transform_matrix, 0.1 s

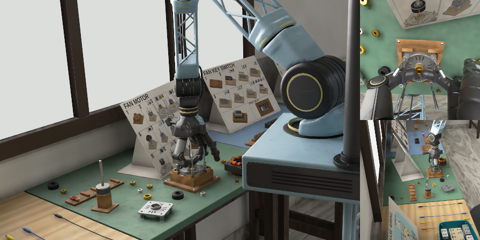R 527 -269 866, 0 0 -100, -28 -96 0, 7, tips 0 -18 158, 30 111 168, 0 12 160, -30 101 173. Base. Camera -184 1257 1524, 42 -86 -29, -90 -42 -6
matrix: 0.959 -0.283 -0.002 0.527 -0.283 -0.959 0.005 -0.269 -0.003 -0.004 -1.000 0.866; gripper: 0.007; thumb: 0.000 -0.018 0.158; index: 0.030 0.111 0.168; middle: 0.000 0.012 0.160; ring: -0.030 0.101 0.173
base: 0.000 0.000 0.000

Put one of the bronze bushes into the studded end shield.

matrix: 0.959 -0.282 -0.002 0.527 -0.282 -0.959 0.005 -0.269 -0.003 -0.004 -1.000 0.861; gripper: 0.000; thumb: 0.000 -0.014 0.156; index: 0.030 0.112 0.168; middle: 0.000 0.006 0.157
